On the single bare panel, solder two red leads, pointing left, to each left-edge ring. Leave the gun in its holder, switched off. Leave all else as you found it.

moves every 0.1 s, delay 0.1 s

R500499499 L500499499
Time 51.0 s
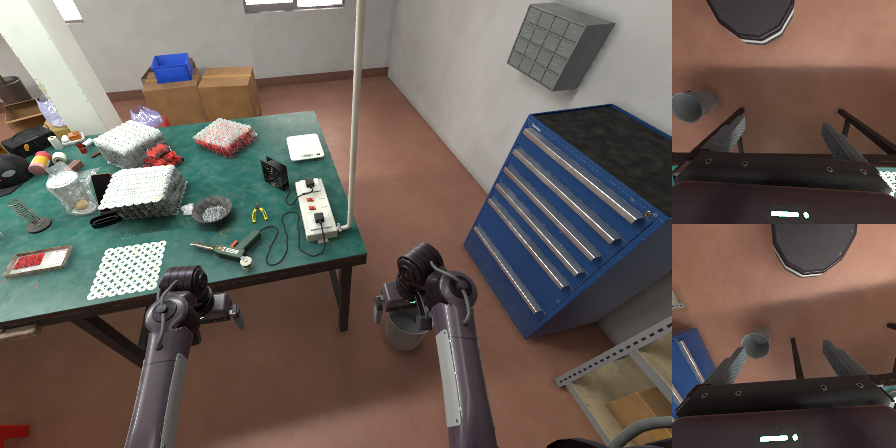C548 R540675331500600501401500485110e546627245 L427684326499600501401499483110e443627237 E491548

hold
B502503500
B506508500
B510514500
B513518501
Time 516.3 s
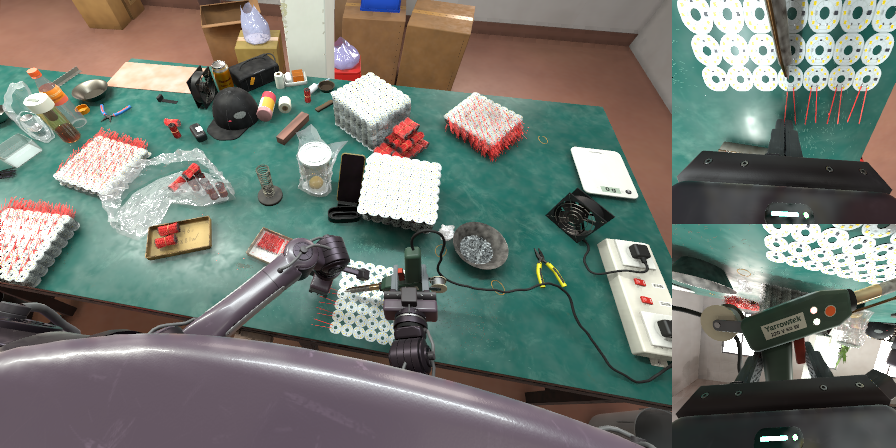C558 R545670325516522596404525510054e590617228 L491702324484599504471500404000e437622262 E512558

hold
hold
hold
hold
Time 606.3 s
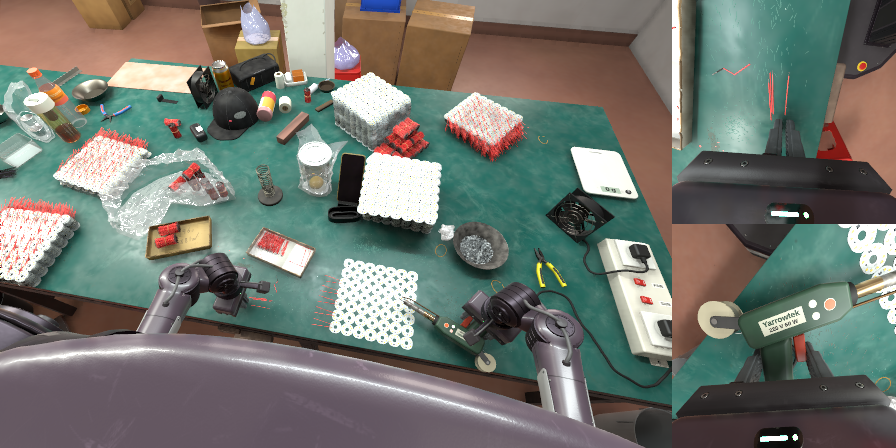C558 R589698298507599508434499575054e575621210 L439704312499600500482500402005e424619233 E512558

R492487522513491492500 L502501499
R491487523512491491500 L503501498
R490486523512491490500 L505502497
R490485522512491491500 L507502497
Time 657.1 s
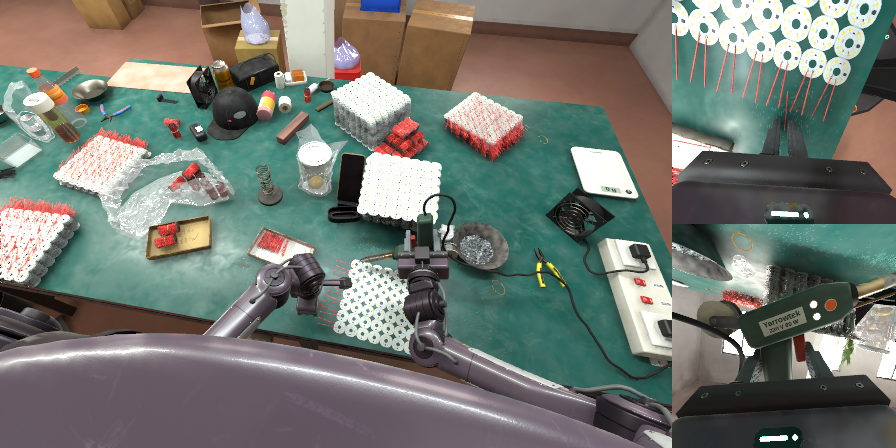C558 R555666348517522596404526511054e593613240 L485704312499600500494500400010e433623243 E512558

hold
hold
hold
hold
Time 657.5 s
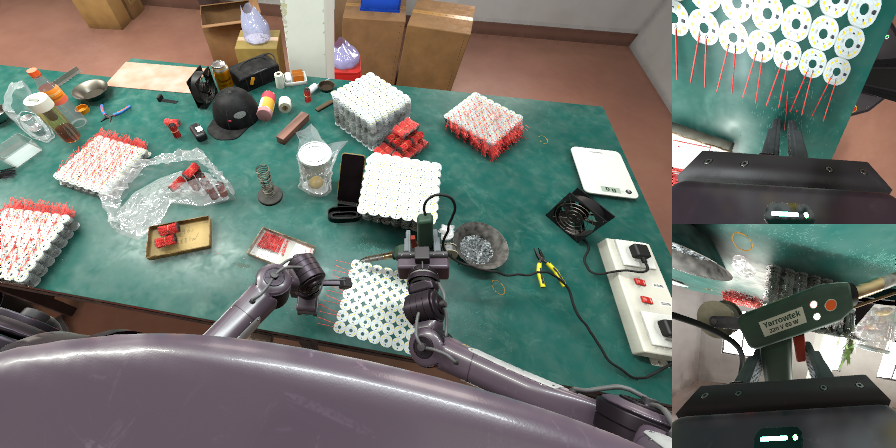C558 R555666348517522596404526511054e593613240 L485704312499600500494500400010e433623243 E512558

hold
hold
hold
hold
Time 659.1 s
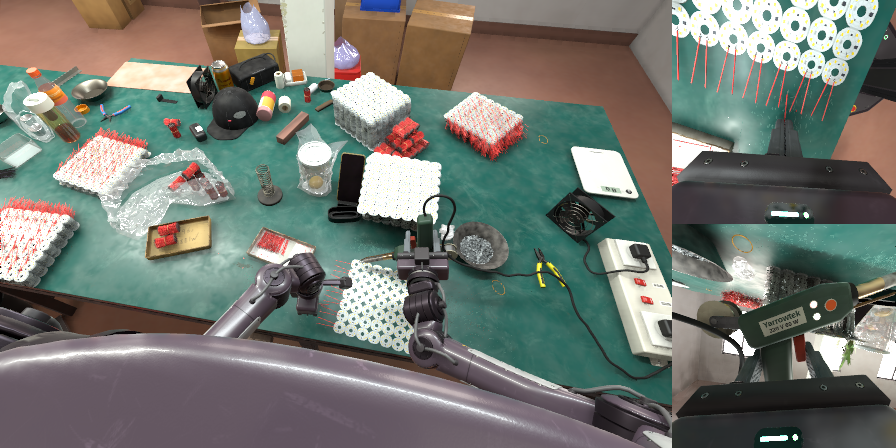C558 R555667347517522596404526511054e593613239 L485703312499600500494500400000e434623242 E512558

R498501496 L510486525501504502500
R498501496500502500500 L511493534501508504500
R498502497499502500500 L512495539501509505500
R498502498500502500500 L512496540501509505500
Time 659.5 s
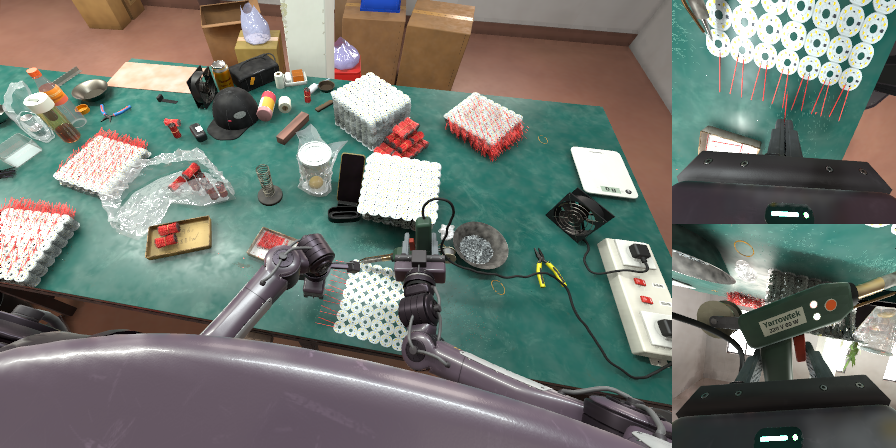C558 R554668346521522595405526515054e590615240 L490698323496600501488500401000e440624251 E512558

R499500498 L512496539501509505500
L513495537502509505500
L514495537502509505500e518484545
L513497535501509504500e520481544
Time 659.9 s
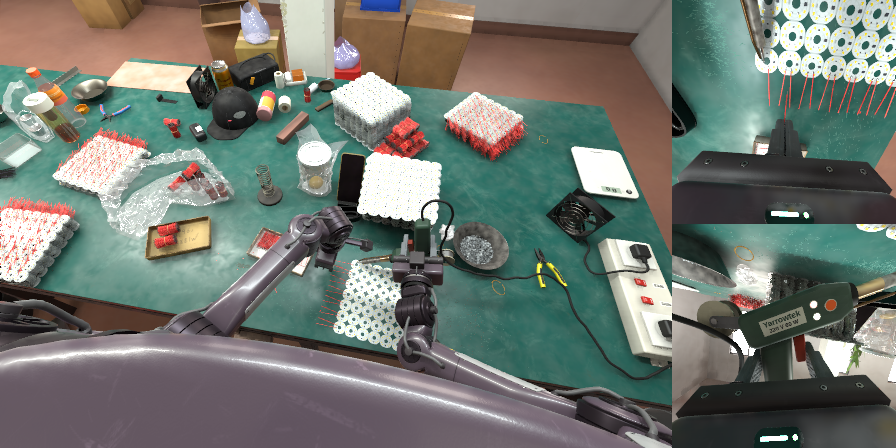C558 R554669345523522595405526517054e589616239 L496696340488599504474500403000e447621269 E512558

L514503520501506502500
R499499499 L515510501
L509510492
L503507492
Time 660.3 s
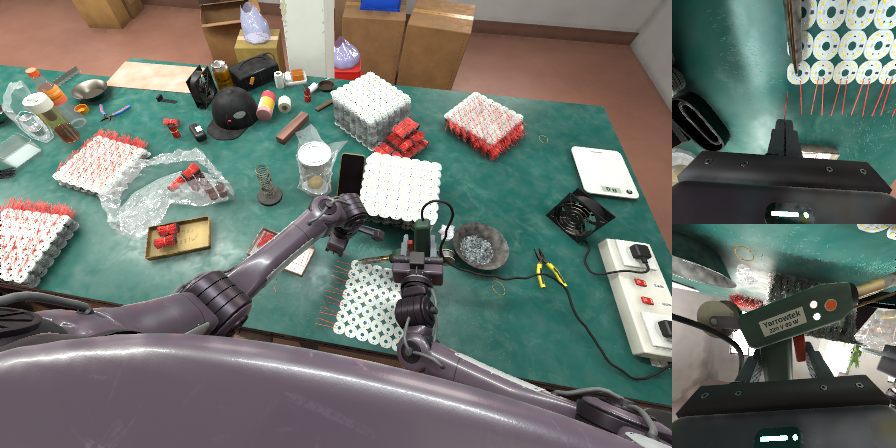C558 R554669345522522595405526516054e588616238 L502699348484599506465500406000e454615281 E512558

L501505493
L501504496
hold
hold
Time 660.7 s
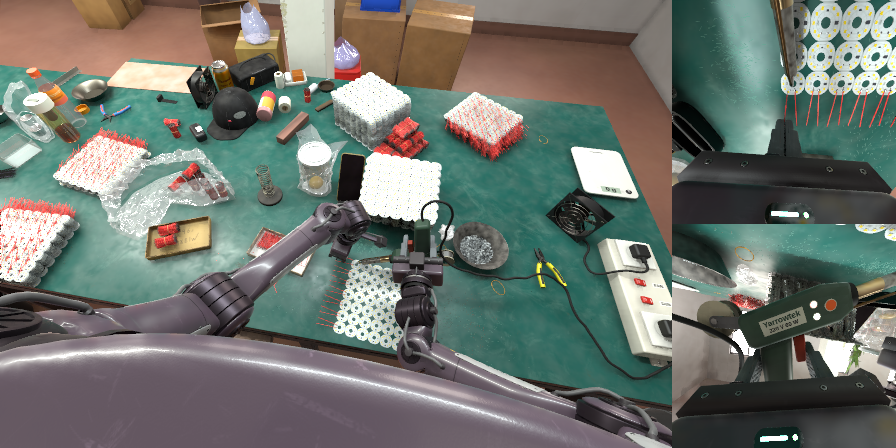C558 R554669345522522595405526516054e588616239 L503701347484599506466500406000e454616281 E512558

hold
hold
hold
hold
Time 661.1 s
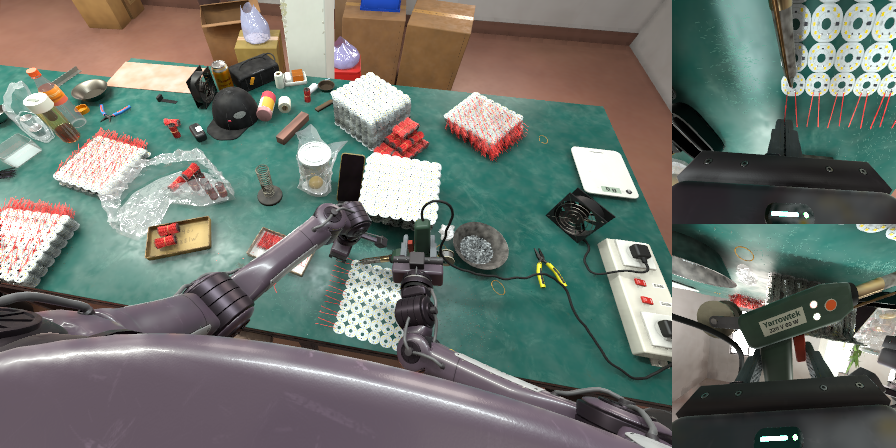C558 R554669345522522595405526517054e588616239 L503701347484599506465500406000e454616281 E512558

L498499499
hold
hold
hold
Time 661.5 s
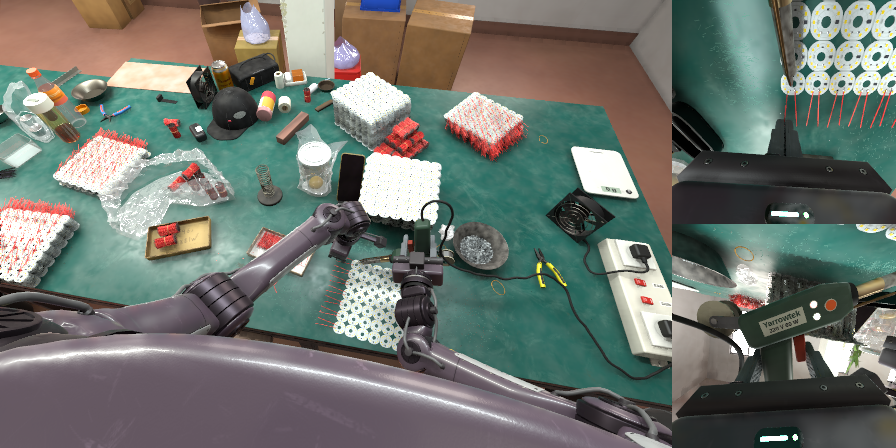C558 R554669345522522595405526516054e588616239 L503701347484599506466500406000e454616281 E512558

hold
hold
hold
hold
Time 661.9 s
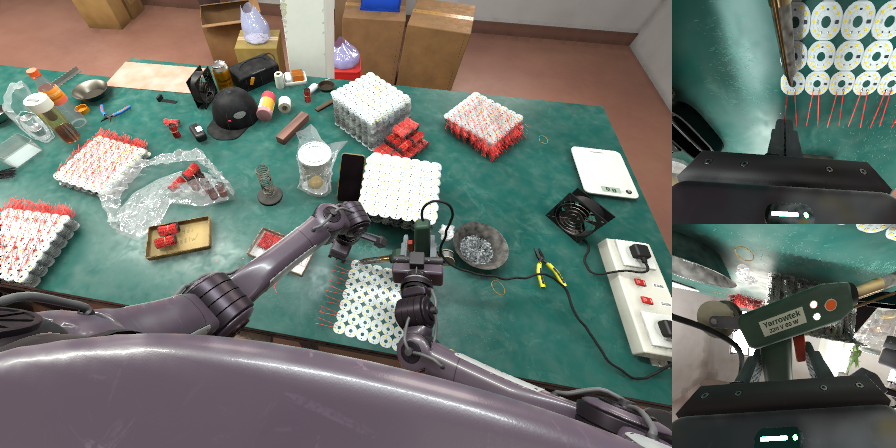C558 R554669345522522595405526516054e588616239 L503701347484599506466500406000e454616281 E512558

hold
R499499500 L499501498
R498499501 L499503497
L499503497
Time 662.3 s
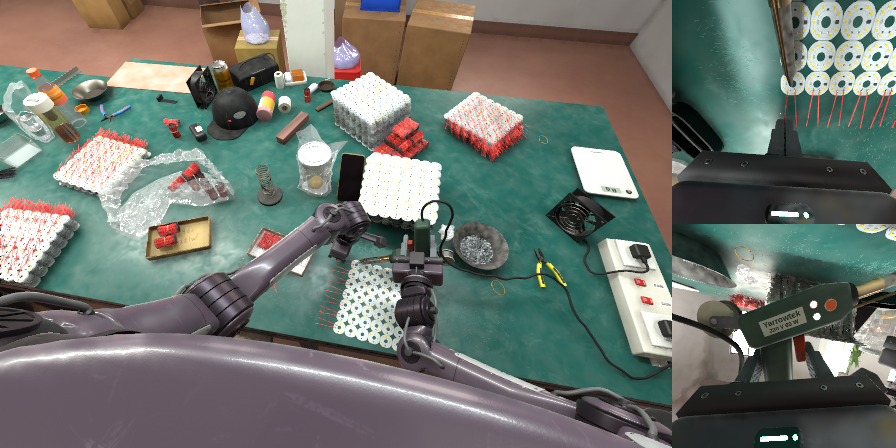C558 R554669345522522595405526516054e588616239 L503702347484599506466500406000e454616281 E512558

R498498500 L499502498
R498499500
L499501498
hold
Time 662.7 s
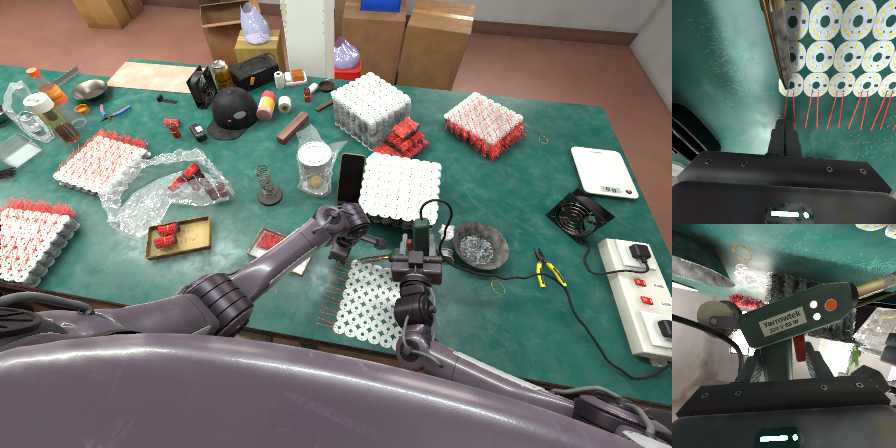C558 R553669346522522595405526517054e588616239 L503703346484599506466500406000e454616281 E512558

hold
hold
R499499499 L500501498
R498499499 L500501497
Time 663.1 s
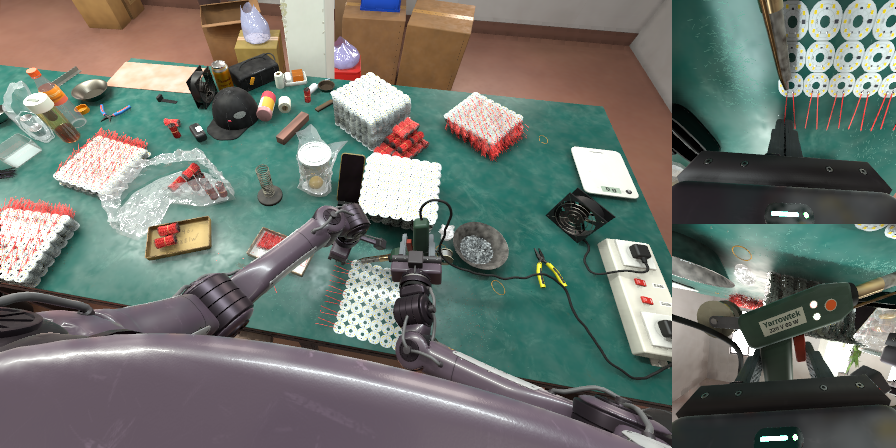C558 R553669346522522595405526517054e588616239 L503703346485599506466500406000e454616281 E512558

R497500500
R498502500
R499502499
R499501499
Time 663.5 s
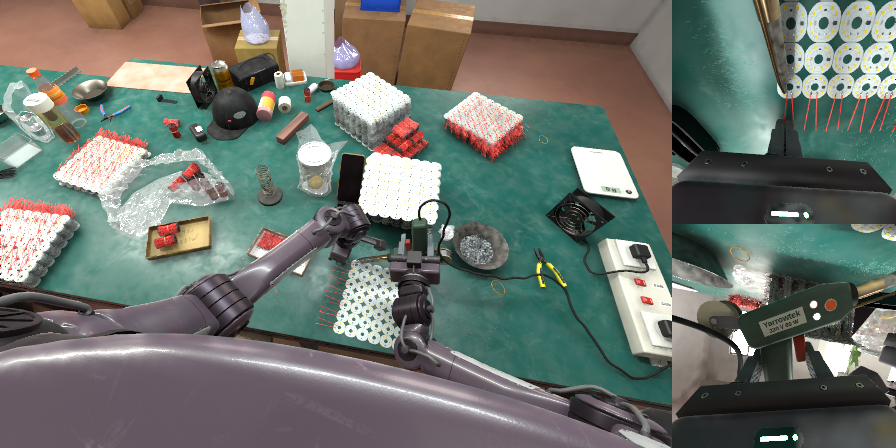C558 R553670346522522595405526517054e587616240 L503703346484599506466500406000e454616281 E512558

R499500499
R500499499500500499500
hold
hold
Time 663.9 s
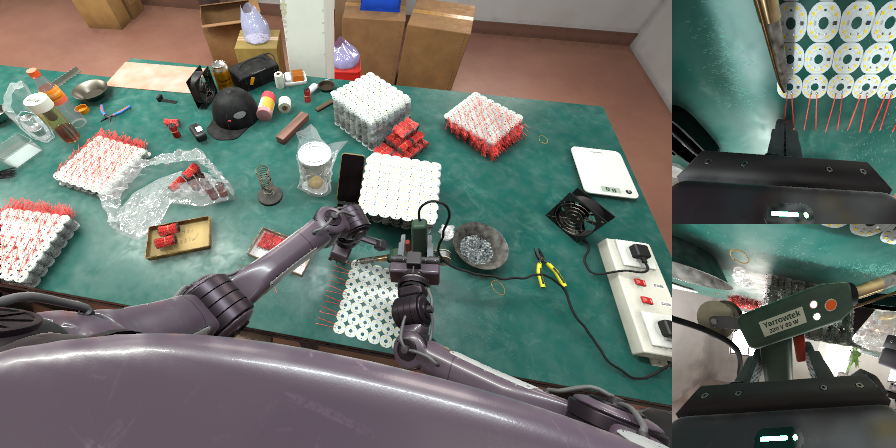C558 R553671346522522595405526517054e586617240 L503703346484599506466500406000e454616281 E512558

hold
hold
hold
R499499499
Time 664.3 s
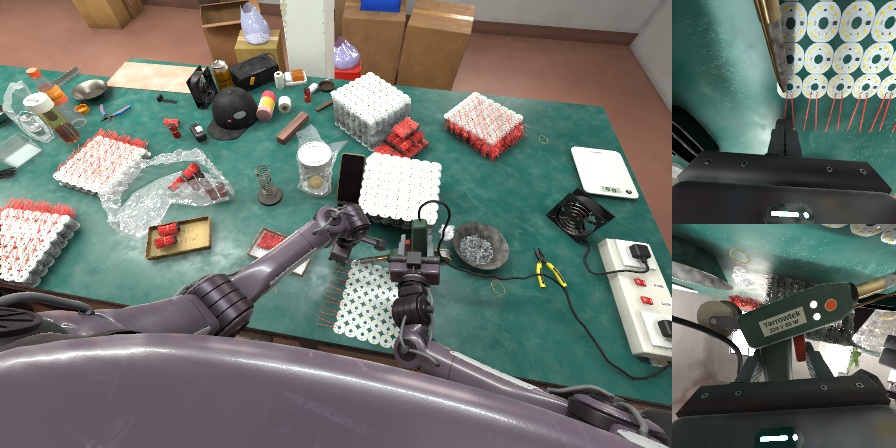C558 R553671346522522595405526517054e586617240 L503703346484599506466500406000e454616281 E512558

hold
hold
hold
hold
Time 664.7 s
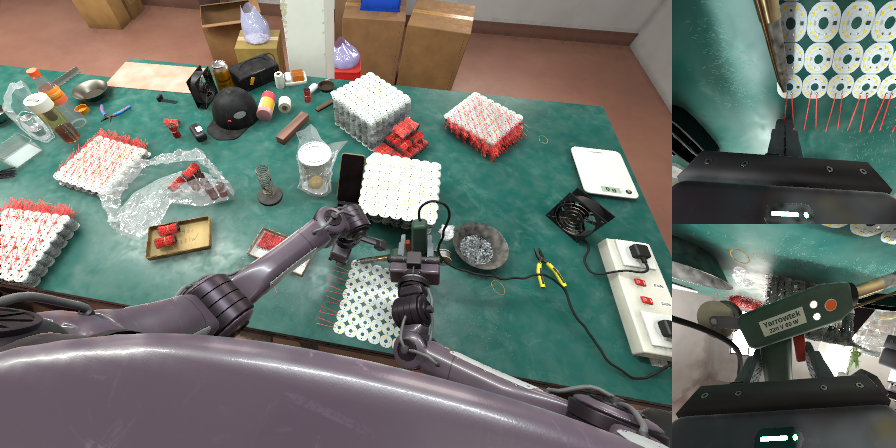C558 R553671346522522595405526517054e586617240 L503703346484599506466500406000e454616281 E512558

hold
hold
R499496499
R499494499
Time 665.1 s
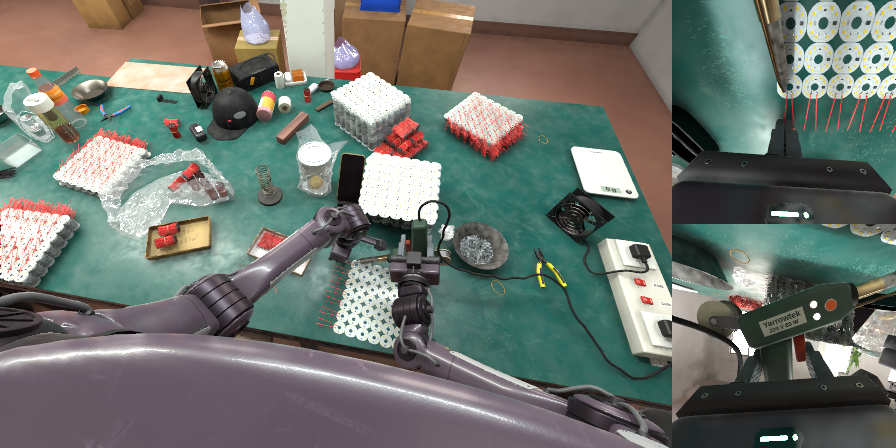C558 R553671346523522595405526517054e586617240 L503703346484599506466500406000e454616281 E512558

L499500500
R498498499 L499500501
R498501499
R499502500
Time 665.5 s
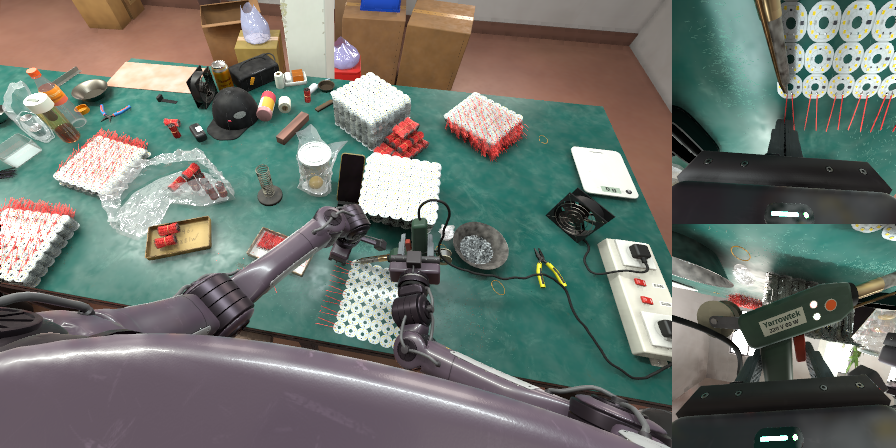C558 R552669346523522595405526517054e587616240 L503703346484599506465500406000e454616281 E512558

R499502500e499499505
R499502500
R499502500
hold
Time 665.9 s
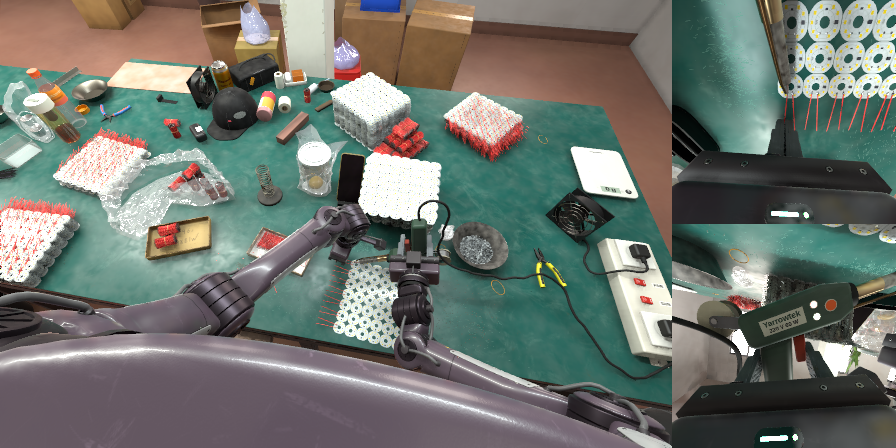C558 R552671346522522595405525516054e587616241 L503703346484599506465500406000e454616281 E512558

hold
hold
hold
hold
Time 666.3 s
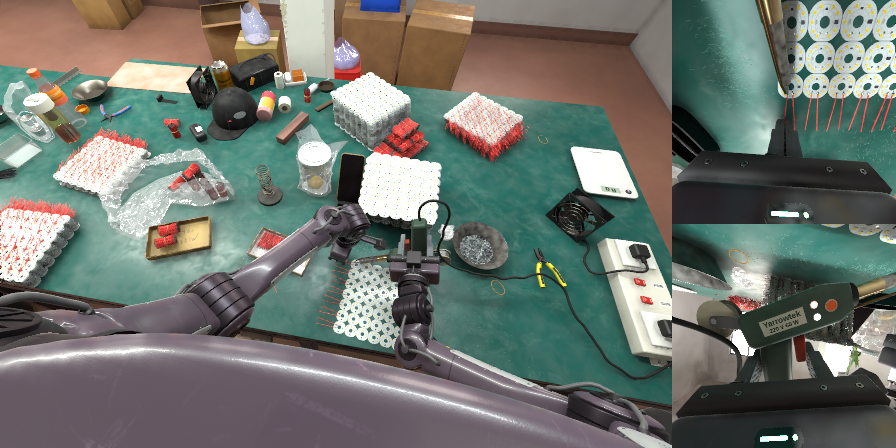C558 R553671346522522595405525516054e587616241 L503703346484599506465500406000e454616281 E512558

hold
hold
L500500499500499500500
hold
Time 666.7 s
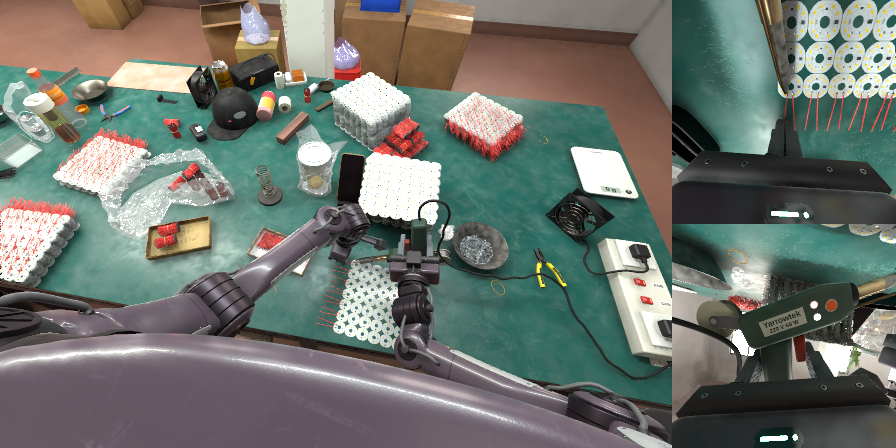C558 R553671346522522595405525516054e587616241 L503703346484599506465500406000e454616281 E512558

hold
hold
hold
hold
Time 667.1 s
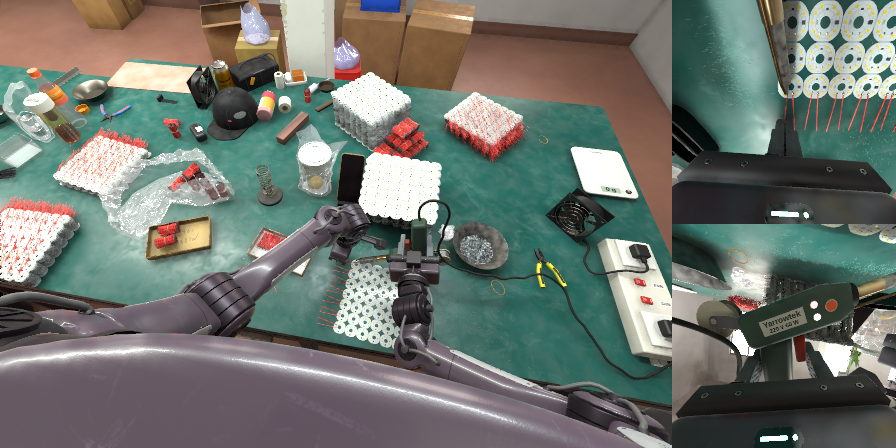C558 R553671346522522595405525516054e587616241 L503703346484599506466500406000e455616281 E512558

hold
hold
hold
hold
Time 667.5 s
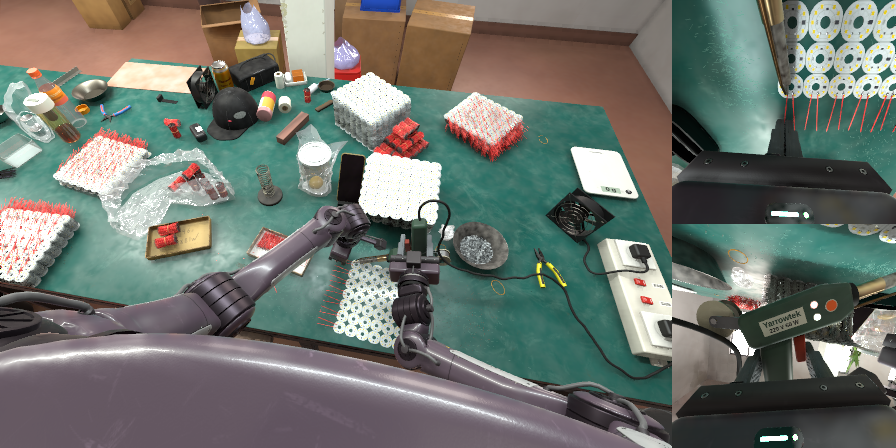C558 R553671346522522595405525516054e587616241 L503703346484599506466500406000e455616281 E512558

hold
hold
hold
hold
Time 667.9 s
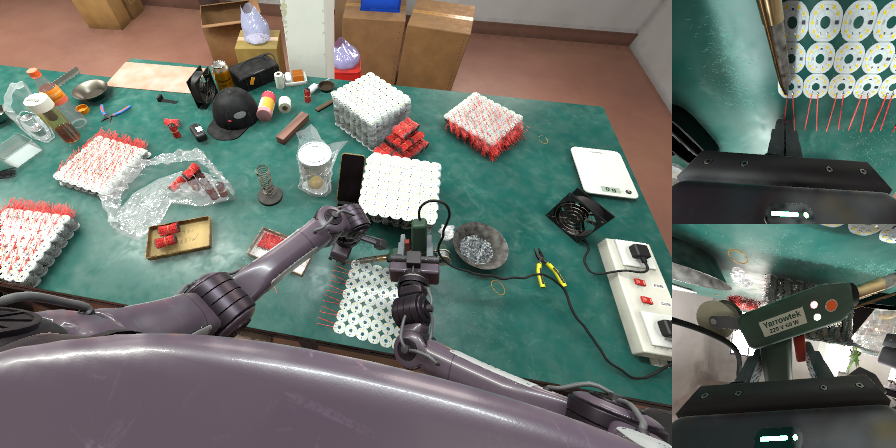C558 R553671346522522595405525516054e586616241 L503703346484599506466500406000e455616281 E512558

hold
R500498498
R502495497
R506493497
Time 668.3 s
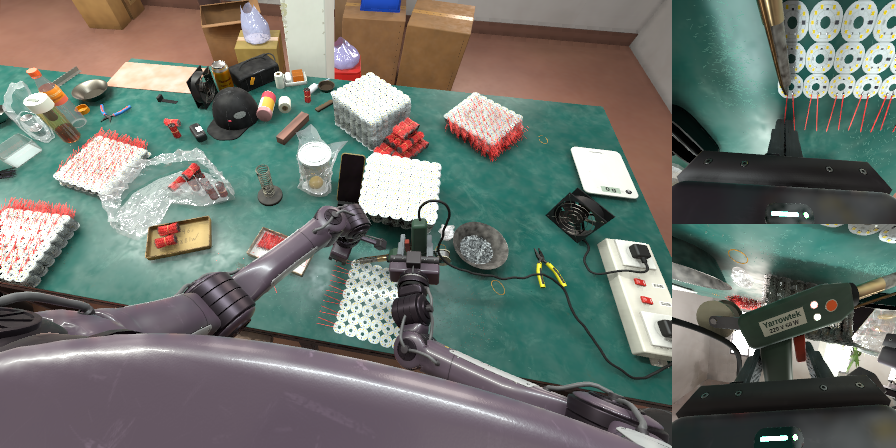C558 R553670346522522595405525517054e586616241 L503703346484599506466500406000e455616281 E512558

R507492497
R505494498
hold
hold
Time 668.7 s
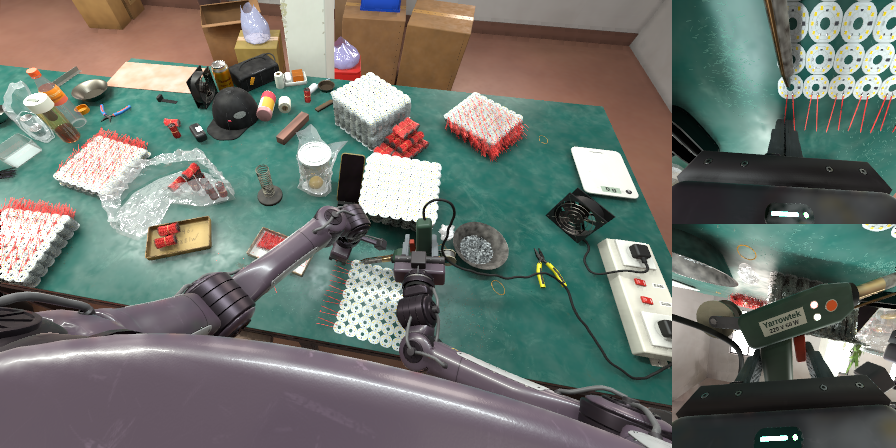C558 R555668345523522595405526516054e589615239 L503703346484599506466500406000e455616281 E512558

hold
L498497499
L498496499
R499498499 L497496500
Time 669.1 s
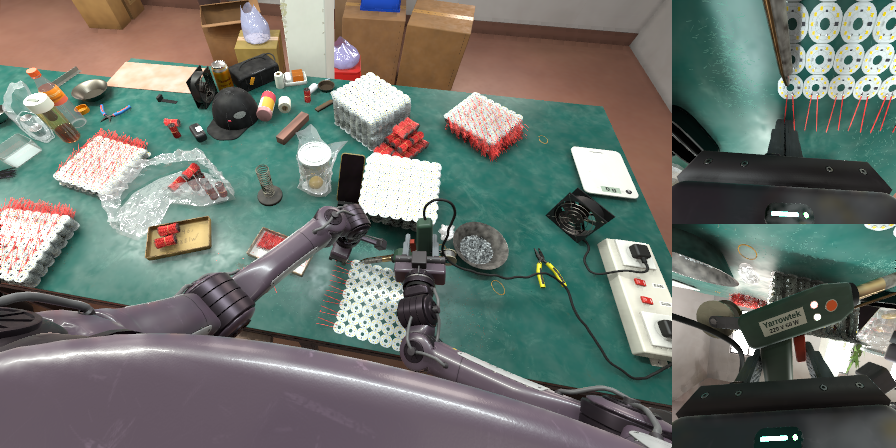C558 R555668345523522595405526517054e590615239 L503703346484599506466500406000e454616281 E512558

L496497500
hold
L498499499
hold
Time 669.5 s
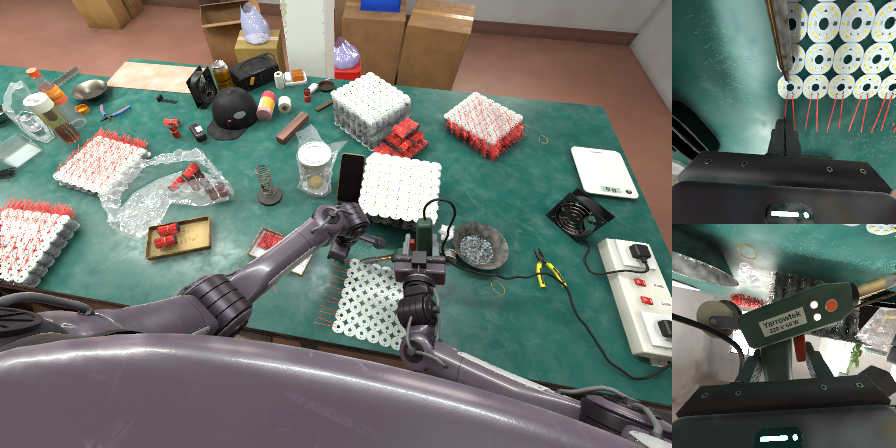C558 R555668345523522595405526517054e590615239 L502702346484599506466500406000e454616280 E512558

hold
hold
hold
hold
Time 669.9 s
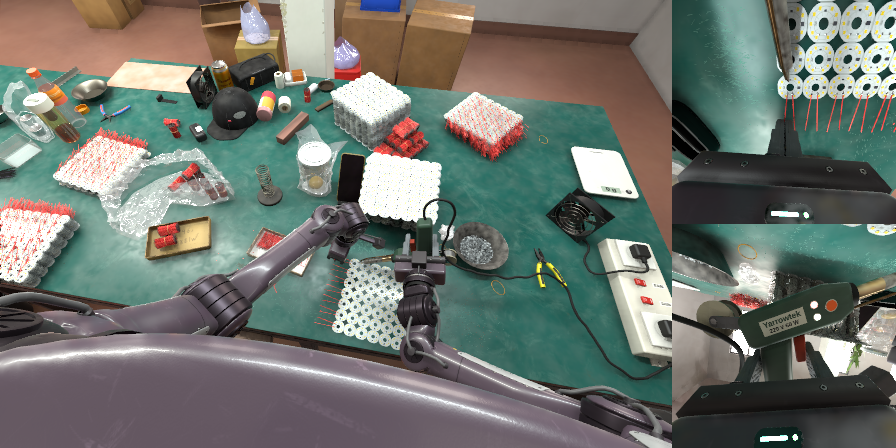C558 R555668345523522595405526517054e590615239 L502702346484599506466500406000e453616280 E512558

hold
hold
hold
hold
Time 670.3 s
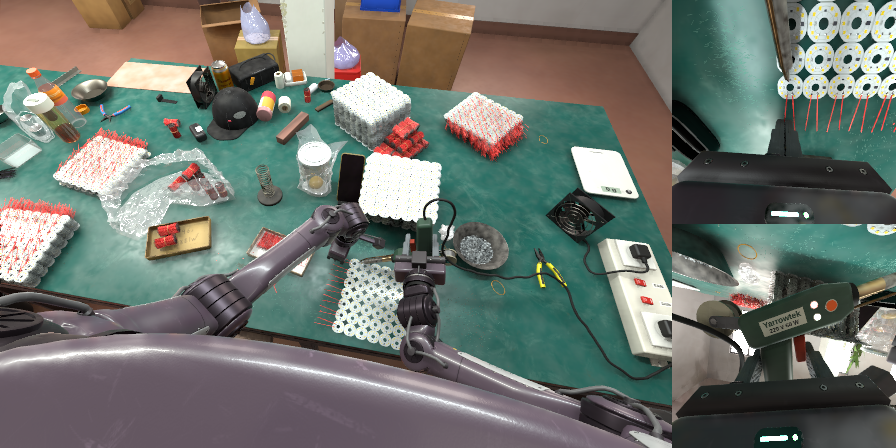C558 R555668345523522595405526517054e590615239 L502702346484599506466500406000e453616280 E512558

hold
hold
hold
hold
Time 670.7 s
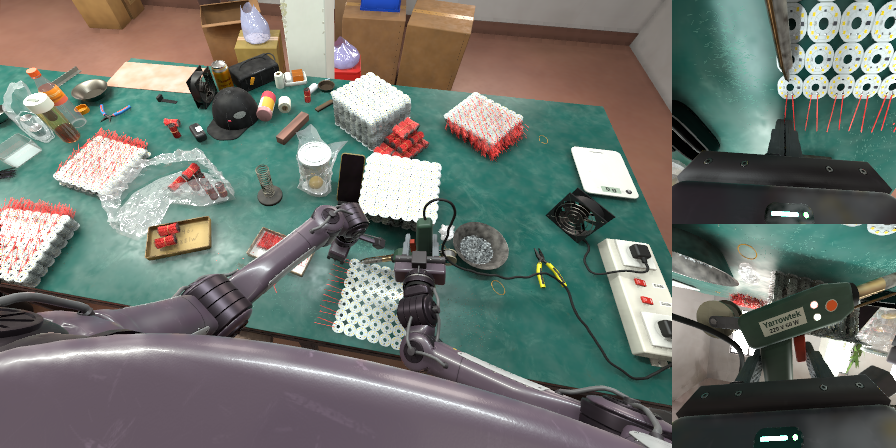C558 R555668345523522595405526517054e590615239 L502702346484599506466500406000e453616280 E512558

hold
hold
hold
hold
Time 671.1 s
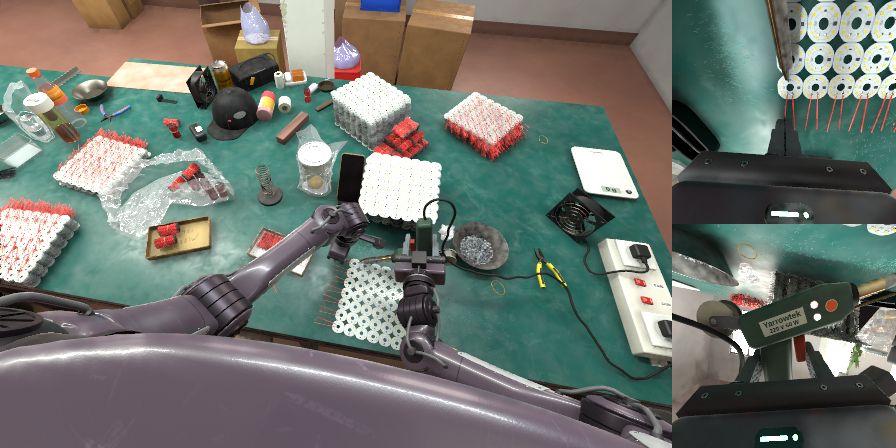C558 R555668345523522595405526517054e590615239 L502702346484599506466500406000e453616280 E512558

hold
hold
hold
hold
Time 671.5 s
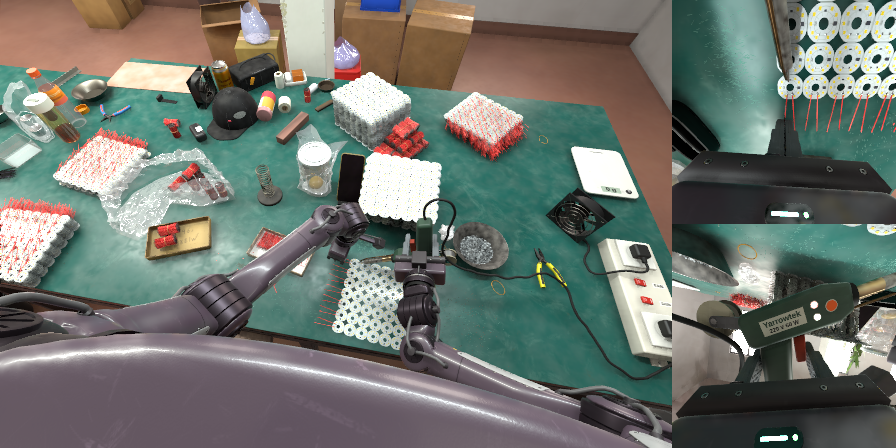C558 R555668345523522595405526517054e590615239 L502702346484599506466500406000e453616280 E512558

hold
hold
hold
hold
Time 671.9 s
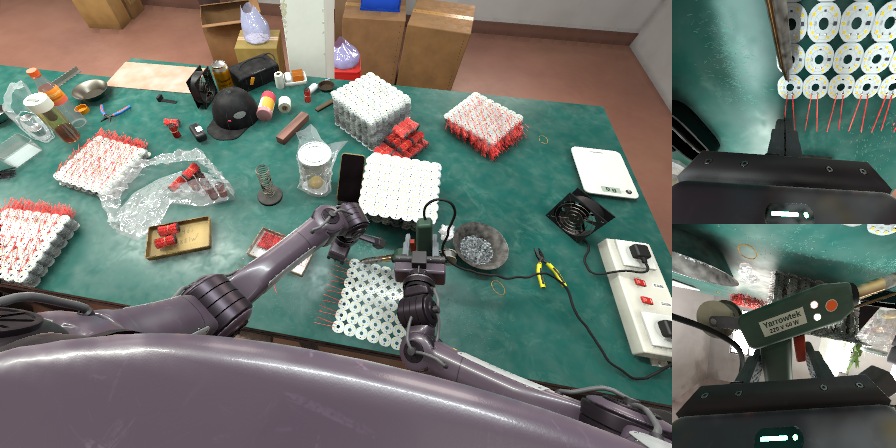C558 R555668345523522595405526517054e590615239 L502702346484599506466500406000e453616280 E512558

hold
hold
hold
hold
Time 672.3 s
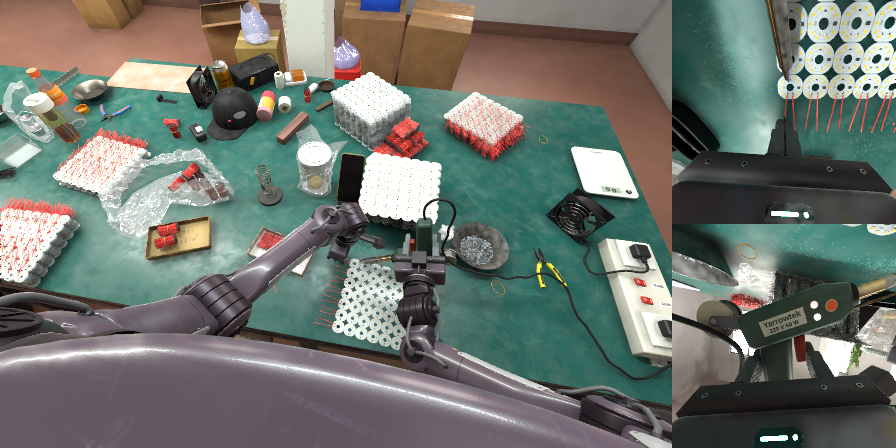C558 R555668345523522595405526517054e590615239 L502702346484599506466500406000e453616280 E512558

L501502498
L502504498500500500514
L502503499500500500507
L501500499
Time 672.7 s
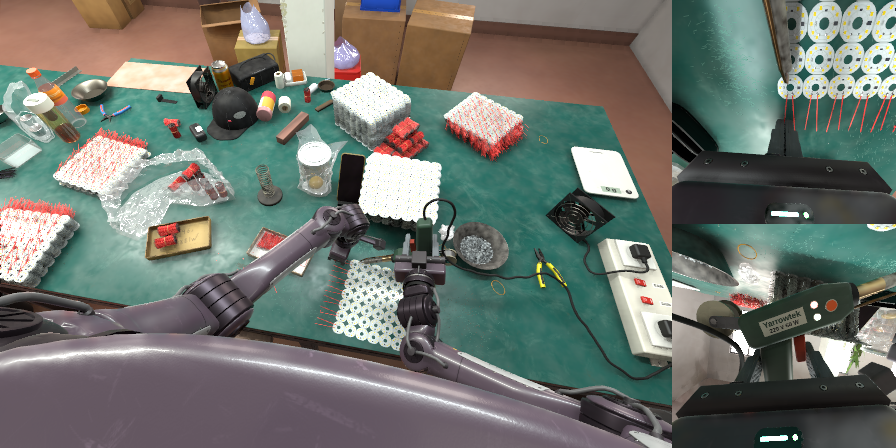C558 R555668345523522595405526517054e590615239 L502703346484599506466500406000e454616281 E512558

hold
hold
hold
R500496499 L499498499
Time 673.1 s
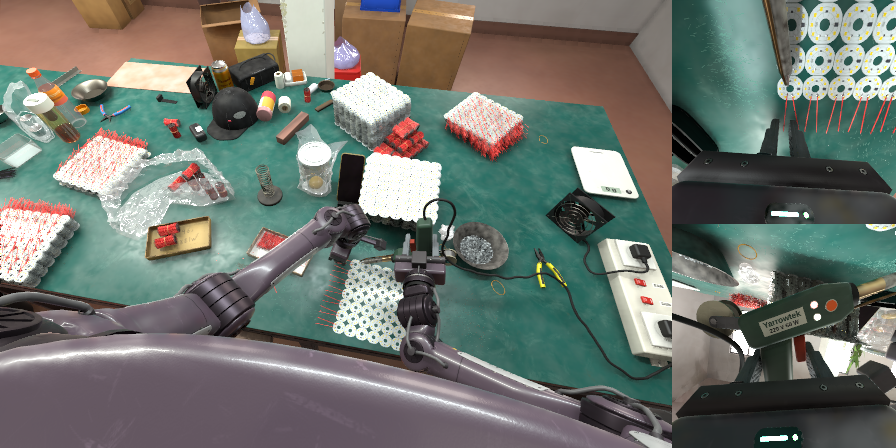C558 R555668345523522595405526517054e589615239 L503704346484599506466500406007e454616281 E512558

R506486497 L499493499
R514477494499500500500 L498486500500500500540
R521481490493502503500 L492473501500500500540
R525489487488504507500 L484464503501501500540
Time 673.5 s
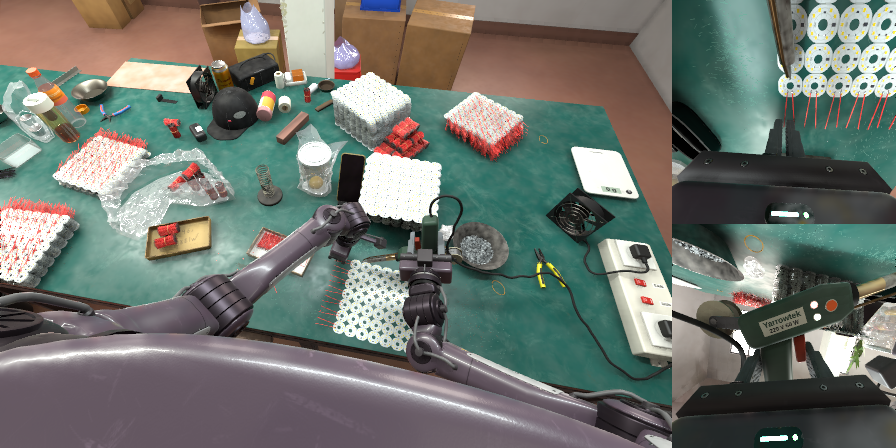C558 R558663344523523595405526516054e595613237 L503701346484599506466500406005e454616280 E512558

R525493485486505508500e531478489 L477469507503507503540
R525494484485505507500 L472478509504512506540
R524495483484505507500 L470481510504514507540
R524497481484505508500 L470481510504515507540
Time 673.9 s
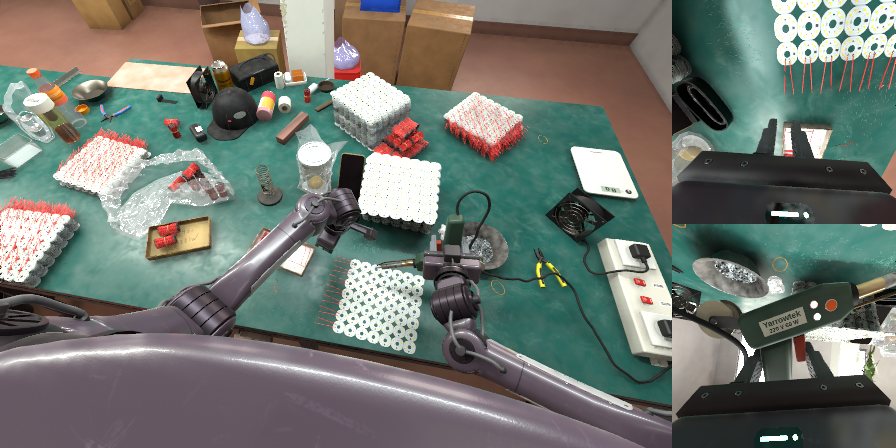C558 R570660338525545586404519518054e608603232 L494688349481597511457502410027e446618277 E512558

R524497479485505508500 L471480510505515507534
R524499477485504508500 L471479510505514506500
R524501476485504507500 L471480509505514506500
R523502475485505507500 L471481509505514507500
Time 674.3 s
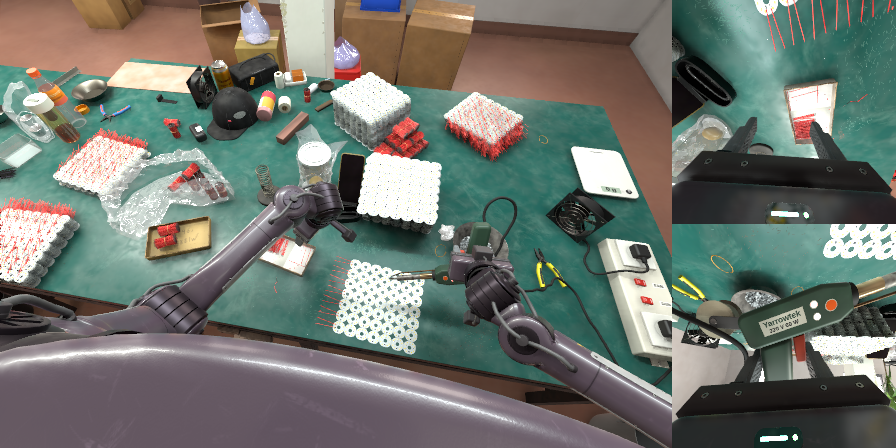C558 R581660329524567570403512522054e619591222 L481679354475594523437503422075e435618276 E512558

R522502474485505507500 L472481510505514507500e475491506
R522502473484505508500 L473481511505514506500e475488507
R522503472483505508500 L475484519506515505500e471482513
R522504470483505508500 L477490528507516503500e467473520
